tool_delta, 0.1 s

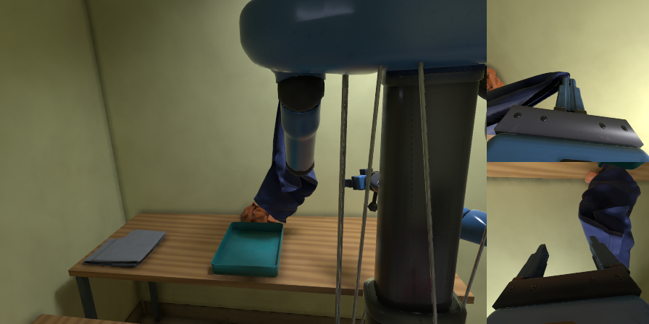R 395 395 1104, -20 28 94, -98 1 -21, 80. L 188 23 1290, 1 25 97, 70 -70 17, 1. Base. Camera 746, -2 25 97, 100 7 0

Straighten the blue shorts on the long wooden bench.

R509499503504498501500 L470505508503497499499 B500500500
